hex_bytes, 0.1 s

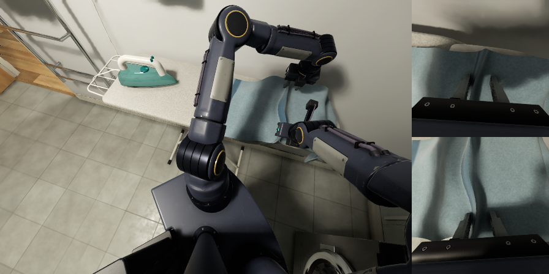R 304 563 300, 14 86 49, 97 -1 -25, 37. L 378 564 529, 7 97 25, 97 -1 -26, 39. Camera 1534, 0 90 44, 100 0 0

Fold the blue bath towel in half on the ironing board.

8087FF7FF80480B802BAC7FD8067F9800800800B28
